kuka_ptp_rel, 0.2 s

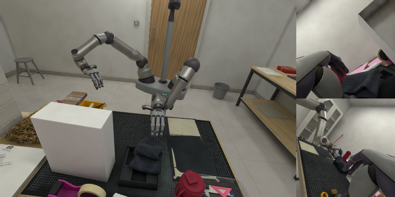R joints 24 38 72 55 75 -113, 550 -284 180, 21 51 -84, 33 77 55, 60, tips 16 13 137, 26 89 138, 5 90 138, -15 90 133. L joints 1 58 103 -159 74 155, 735 206 114, 70 25 -67, -63 -24 -74, 58, tips 16 -14 137, 26 -89 138, 5 -89 138, -15 -89 134. Camera 1281 369 654, -81 -31 -50, -40 91 7

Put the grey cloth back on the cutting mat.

L: PTP_REL {A1 -1.22, A2 2.37, A3 -1.42, A4 2.17, A5 1.97, A6 -0.13}
L: GRIP(83.3)
L: SET_thumb({thumb_x -0.1, thumb_y 9.0, thumb_z 0.0})
L: SET_index({index_x 0.1, index_y -9.3, index_z 0.0})
L: SET_middle({middle_x 0.0, middle_y -9.3, middle_z 0.0})
L: SET_ring({ring_x -0.1, ring_y -9.3, ring_z 0.0})
